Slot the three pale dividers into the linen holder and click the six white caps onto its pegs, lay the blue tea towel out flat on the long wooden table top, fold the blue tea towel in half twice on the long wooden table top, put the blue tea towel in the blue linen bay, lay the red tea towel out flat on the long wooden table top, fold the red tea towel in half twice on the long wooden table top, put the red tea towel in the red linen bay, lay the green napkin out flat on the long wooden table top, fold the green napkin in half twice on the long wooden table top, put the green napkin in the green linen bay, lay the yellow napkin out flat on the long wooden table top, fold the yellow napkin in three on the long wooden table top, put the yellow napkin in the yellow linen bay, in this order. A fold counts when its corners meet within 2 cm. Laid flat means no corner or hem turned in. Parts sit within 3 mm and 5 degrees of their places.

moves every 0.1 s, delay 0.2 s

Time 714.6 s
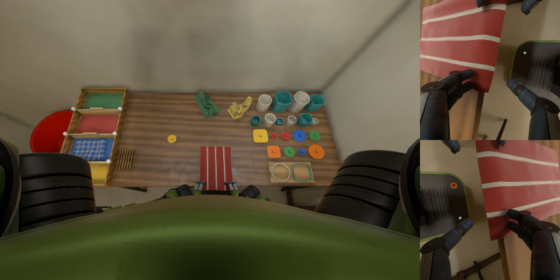C569 R524746269471583548508452588056t500463645i512536647m488536647e594639214 L490746269529583547508547412056t500537646i512465647m488464647e405644232 E500569

R503499507511501500500 L498500507511498499500
R503499511508501501500 L499500511508499499500
R502500514 L500500515
R501499516 L500500517
R500498516 L499498517
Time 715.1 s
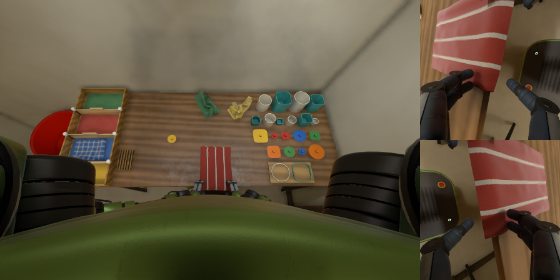C569 R526746271472576558509442581055t500463645i512536647m488536647e602638224 L489746272529576558509558419056t500537646i512465647m488464647e402644238 E500569

R499495516499500500500 L499496515499500500500
R499492514496499499500 L500493512497500500500
R499489511494499500500 L501489509494501500500
R499487509492499500500 L501487507492501501500
R499486507490499500500 L500485506490501501500
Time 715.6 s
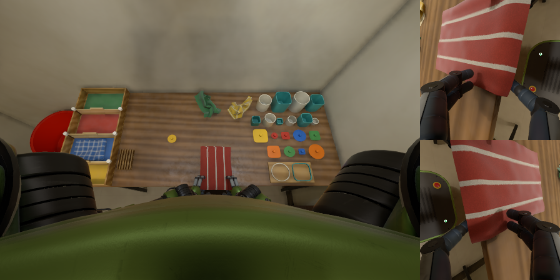C569 R526745278472576558509442581055t500463645i512536647m488536647e591639211 L489745278529577557510557419056t500537646i512465647m488464647e406644231 E500569

R499487507488498500500 L500486506488502501500
R500489508486498499500 L501488508486502500500
R500491510485497500500 L501492510485502500500
R499493511484498500500 L501494512485502500500
R500496510486498500500 L501496511487502500500
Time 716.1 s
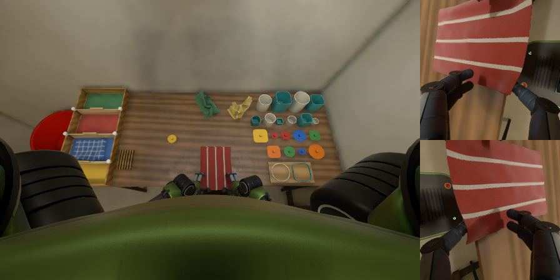C569 R526740280471584545507455589055t500463645i512536647m488536647e578641205 L489740280529585545507545411056t500537646i512465647m488464647e412645222 E500569

R500498508490499500500 L501498509490502500500
R500499505494499500500 L501499506
hold
hold
hold
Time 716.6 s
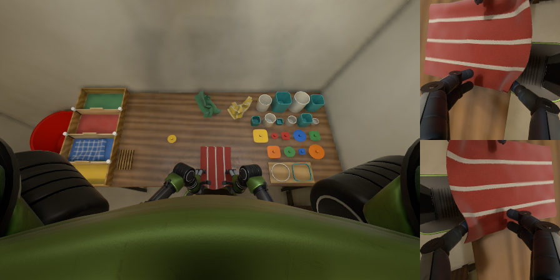C569 R525739282470590532505468595055t500463645i512536647m488536647e568645208 L490739283531590531505531405056t500537646i512465647m488464647e423648220 E500569

hold
R500500499t500504500i500496500m500496500 L499500499t500496500i500504500m500504500
R500501498t500505500i500495500m500495500 L499501497t500495500i500505500m500505500
R500502496t500505500i500495500m500495500 L500501496t500495500i500505500m500505500
R500502496t500505500i500495500m500495500 L500501496t500495500i500505500m500505500
R500501496t500505500i500495500m500495500 L500501496t500495500i500505500m500505500
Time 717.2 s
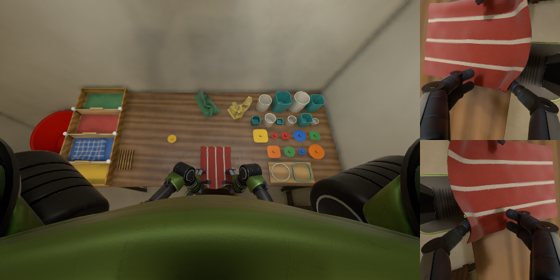C569 R525739283470590531505469595050t500466646i512533647m488533647e568645209 L490739283530590531505531405051t500535646i512467647m488467647e424648221 E500569

R500501496t500505500i500495500m500495500 L500501496t500495500i500505500m500505500
R500501496t500505500i500495500m500495500 L500501496t500494500i500505500m500505500
R500501496t500505500i500495500m500495500 L500501496t500494500i500505500m500505500
R499501496t500505500i500495500m500495500 L500501496t500494500i500505500m500505500
R499501496t500505500i500495500m500495500 L500501497t500494500i500505500m500505500
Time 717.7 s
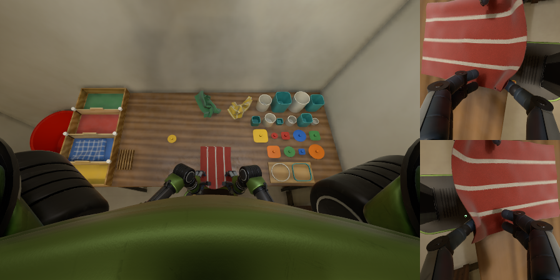C569 R525739281470590531505469595036t500473646i512526647m488526647e568645208 L490740281530590531505531405036t500527646i512474647m488474647e422648220 E500569

R499501496t500505500i500495500m500495500 L500501497t500494500i500505500m500505500
R500501496t500505500i500495500m500495500 L500501497t500494500i500505500m500505500
R500501496t500505500i500495500m500495500 L500501496t500494500i500505500m500505500
R500501496t500505500i500495500m500495500 L501501496t500494500i500505500m500505500
R500501496t500505500i500495500m500495500 L501501496t500494500i500505500m500505500
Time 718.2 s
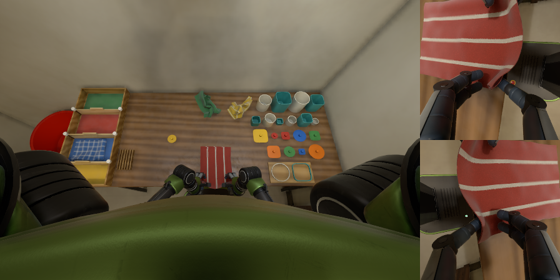C569 R525740280470590531505469595022t500480646i512519647m488519647e570644208 L490740280530590531505531405020t500518646i512481647m488481647e421647220 E500569

Rt500505500i500495500m500495500 L500502496t500494500i500506500m500505500
R500501497t500505500i500495500m500495500 L500502496499500500500t500494500i500506500m500505500
R500501497t500505500i500495500m500494500 L500502496t500494500i500506500m500505500
R500501496t500505500i500495500m500494500 L500501496t500494500i500506500m500505500
R500501496t500505500i500494500m500494500 L500501496t500494500i500506500m500506500
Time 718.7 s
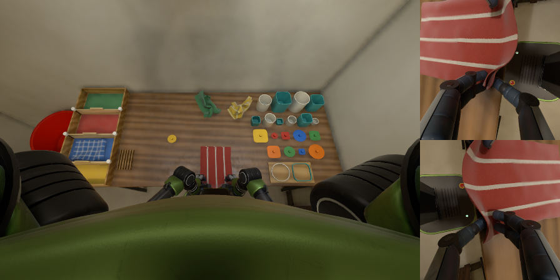C569 R525740278470590531505469595007t500488646i512512647m488512647e570644207 L490741279530590531505531405004t500509646i512489647m488488647e420647221 E500569

R500501496t500505500i500494500m500494500 L499501496t500494499i500507499m500506499
R500501496t500506500i500494500m500494500 L500501496t500497499i500508499m500508499
Rt500507499i500493499m500493499 L500502496i500508498m500508498
R500501497t500506498i500495498m500494498 L500501496t500493497i500506497m500505498
Rt500510495i500491496m500491496 Lt500488495i500508496m500507496
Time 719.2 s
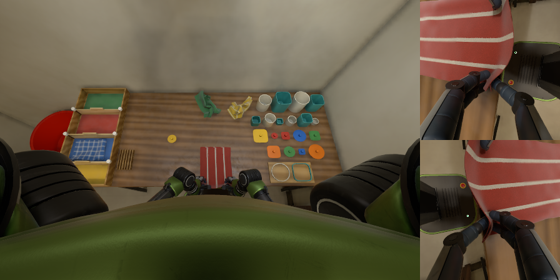C569 R525741277470590531505469595000t500492647i512507648m488507648e571643207 L490741277530590530505530405000t500507647i512492648m488491648e420647221 E500569

Rt500511495
Rm500491496
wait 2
R500497502501500500500 L500498502501500500500
R500493505502500500500 L500494505502500500500
R499487510504501500500 L499487510505499500500
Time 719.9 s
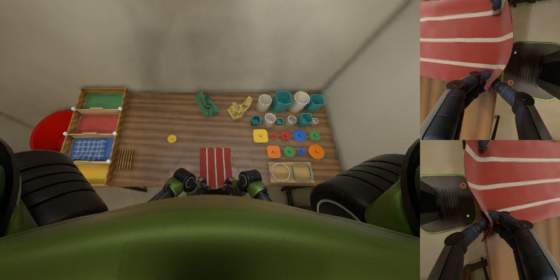C569 R525741276470590531505469595000t500492647i512506648m488506648e572643207 L490742276530590530505530405000t500506647i512493648m488492647e419647221 E500569

R499482514506501500500 L499481514506499500500
R499479519507501500500 L499477519508499500500
R499478522508501500500 L499476523508499500500
R499478525509501500500 L499477526509498500500
R499479527509502500500 L499479528508498500500
